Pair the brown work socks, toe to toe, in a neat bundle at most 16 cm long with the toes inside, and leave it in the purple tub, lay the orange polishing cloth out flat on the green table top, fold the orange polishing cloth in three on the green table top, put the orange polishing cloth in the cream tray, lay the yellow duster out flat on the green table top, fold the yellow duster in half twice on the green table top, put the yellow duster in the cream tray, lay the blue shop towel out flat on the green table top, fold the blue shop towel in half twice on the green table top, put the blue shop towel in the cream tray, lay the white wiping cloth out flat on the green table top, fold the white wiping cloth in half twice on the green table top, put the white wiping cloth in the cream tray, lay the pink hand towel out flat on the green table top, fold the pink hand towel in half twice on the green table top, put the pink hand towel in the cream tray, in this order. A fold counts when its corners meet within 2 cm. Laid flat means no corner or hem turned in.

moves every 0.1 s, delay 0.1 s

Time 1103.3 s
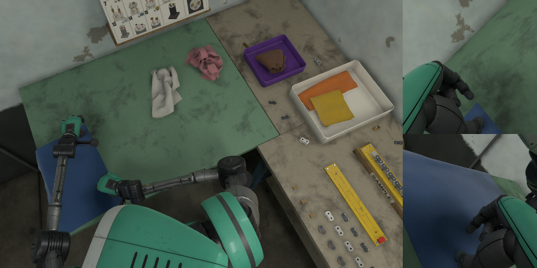C567 R413798316477597509410475535016t515525624i515569625m506543574r490541566l479539559e529752321 L378797383495594534515534407016t515475624i515431625m507456574r490460566l478461559e390748261

R501503501 Lt501501501
R502503501500501499500t500498501 L501503501500501500500t501502501
R504502502 L504503502
R506502503500502500500t499497501 L506503503500501500500t501503501
R509502505 L510503504500501500500
R511503505500502500500t499495501 L512503505t502504501
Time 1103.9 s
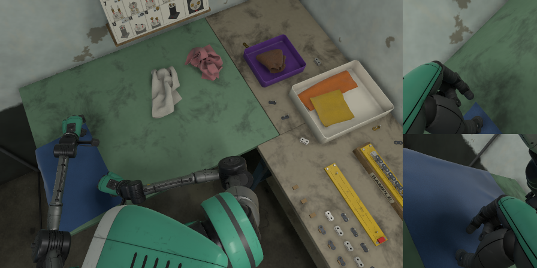C567 R414798316477597509410475537014t516527624i515569625m506543574r490541566l479539559e531752321 L380797384495594534513534407015t514474624i515431625m507456574r490460566l478461559e391748262

R513503506t498495501 L514503506500502500500
R514502507500502500500t498494501 L516503506t503505501
R516502508500502500500t498493501 L517503507
R516503508t498493501 L518504507500501500500
R517503508500502499500t498493500 L518504507
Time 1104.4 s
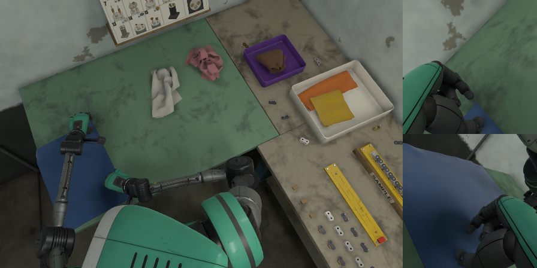C567 R421798319477597510412475539015t516526624i515569625m506543574r490541566l479539559e538751321 L387797388496594534511534407016t515475624i515431625m507456574r490460566l478461559e395748265

R517503508 L518504507500501500500t502505501
R518503508500502499500 L519504508500502500500
R519503509500502500500t498493501e517493501 L520504508500503500500
R522503510500503499500 L524504509500503500500
R526503512500503499500 L528504511501503500500
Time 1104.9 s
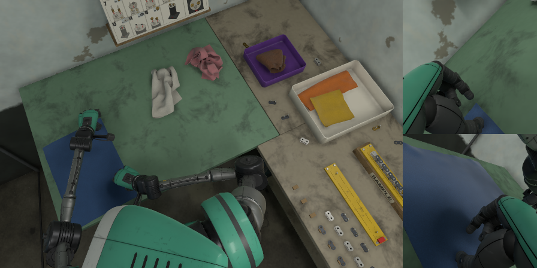C567 R429798323478597511413475542017t515524624i515569625m506543574r490541566l479539559e546748321 L397797391497594534508535407017t515475625i515431625m506456574r490460566l478461559e399747269

R529503512499503499500t498494501 L532504513501503500500t503505500
R532503513499503499500 L534504513501503500500
R533504513500503499500t498495501 L536504513500503500500e519491515
R533504513500503499500 L536504513500503500500
R533503513499503499500 L535504513501503500500e516485517
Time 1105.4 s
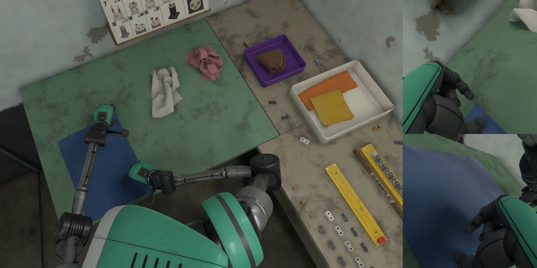C567 R444798329480597511415477547017t515524624i515569625m506543574r490541566l479539559e560742320 L413797398499593536503536407018t515476624i515431625m507456574r490460566l478461559e408743277

R531503513499503499500 L533504512501503499500t502504501
R528503512500503499500 L528504510501503500500e516483516
R524503510500503499500t498495501 L525504509500503500500
R519503508500503499500 L519504507500503500500
R513504506499503499500 L515504505501503499500
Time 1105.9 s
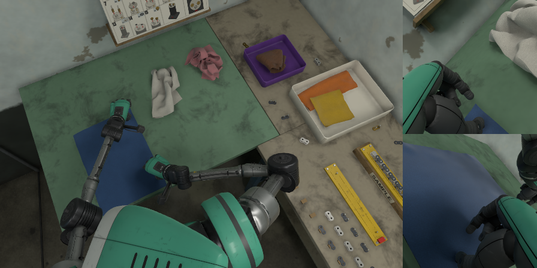C567 R457798334481598512417478551017t515524625i515569625m506543574r490541566l479539559e570735318 L427797403501593537498537407018t515476624i515431625m507456574r490460566l478461559e417735284

R508504505 L507504503501503500500
Le503496503
L500504501500500500500
Lt501503501
hold
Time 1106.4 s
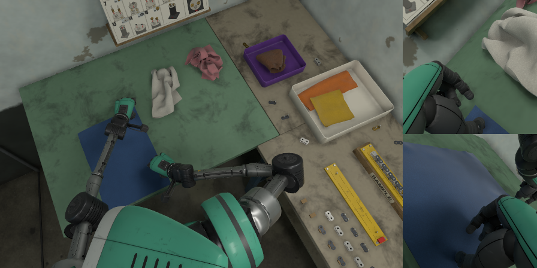C567 R460798335482598511418479553017t515524625i515569625m506543574r490541566l479539559e571734317 L430797405502593538495538407018t516476624i515431625m507456574r490460566l478461559e419733286

Rt498495500
Lt501503501
R501503501 L499504500
R502498501 L499499500
R502493501 L499493499t500503501e483504495
R501489501 L499489498t500502501
